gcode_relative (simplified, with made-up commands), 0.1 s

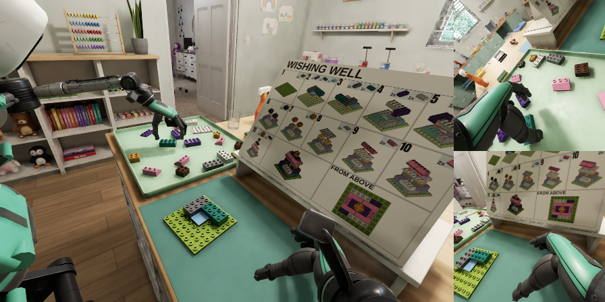R 463 -292 64, 0 70 -72, 100 0 0, 96, tips 15 -12 123, 21 106 124, 4 106 125, -13 107 122, -28 104 102. L 564 260 67, 0 0 -100, -83 55 0, 74, tips 15 -2 124, 24 -91 125, 6 -91 125, -10 -40 66, -21 -39 60. Camera 222 -382 393, 63 62 -48, 72 -70 4

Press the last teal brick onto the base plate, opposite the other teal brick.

T2 G91 G1 X2.7 Y10.3 Z0.3 A-0.1 B0.3 C-0.9 S73.9
